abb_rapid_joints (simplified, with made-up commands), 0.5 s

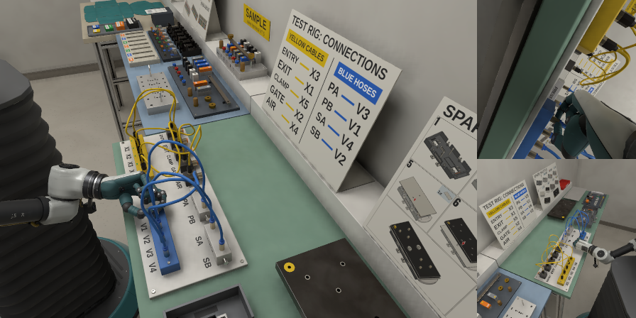R joints -44 26 100 -80 -58 43, 196 -485 904, 1 -98 -19, 100 1 1, 0, tips 14 37 105, 18 56 108, 6 45 62, -10 43 56, -22 42 51. Torso joints 446. Base. Camera -41 -965 1480, 56 53 -64, 69 -72 0
MoveAbsJ [-43.8,25.5,99.9,-80.4,-58.1,42.8], v10, fine, tool0;
g_MoveTo 0.0;
Set_thumb [13.8,36.9,105.2];
Set_index [18.4,56.4,108.4];
Set_middle [6.3,45.3,62.4];
Set_ring [-10.1,42.5,55.9];
Set_little [-21.8,41.9,50.8];
Set_torso [445.9];
Set_base [0.0,0.0,0.0];

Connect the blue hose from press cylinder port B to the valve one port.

MoveAbsJ [-43.8,24.9,101.2,-79.5,-58.2,40.4], v20, fine, tool0;
g_MoveTo 9.6;
Set_thumb [14.8,28.4,106.5];
Set_index [17.2,65.7,107.8];
Set_middle [6.3,44.3,65.4];
Set_ring [-10.1,41.5,57.9];
Set_little [-21.4,41.7,51.4];
Set_base [0.0,0.1,0.0];
